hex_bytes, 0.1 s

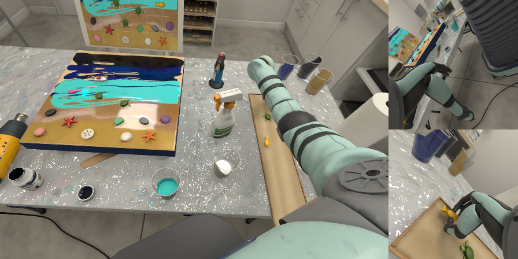R 361 588 564, 6 100 0, 100 -6 1, 6, tips 15 25 90, 15 51 91, 5 36 58. L -563 509 -92, 6 100 -5, -66 0 -75, 81, tips 13 16 100, 18 -95 101, 3 -95 102. Base. Head -25 50. Camera 610, 4 83 56, 100 -5 0

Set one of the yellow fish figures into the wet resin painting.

8007E97958008037D8F47800800800800800800800800800800800800800800800000800800800800800800800800800800800800800800
